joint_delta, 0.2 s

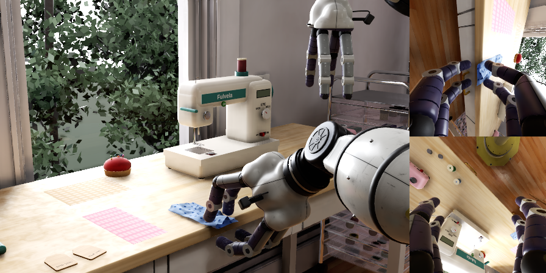R joints 124 15 -89 92 -58 97 141, 571 0 1016, 0 0 -100, -48 88 0, 202, tips 29 -117 235, 29 116 235, -29 116 235, -29 -116 235. L joints 115 95 -116 141 -125 48 43, 629 480 764, 74 -21 -63, 61 -18 77, 34, tips 29 30 235, 29 -30 234, -29 -30 234, -29 30 234. Torso joints 384. Camera 138 1418 1209, 49 -84 -23, -86 -50 0

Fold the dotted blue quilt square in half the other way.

R500499500500500500500500i500500500m500500500 L487499484497436457540501t500500500i500500500m500500500r500501500
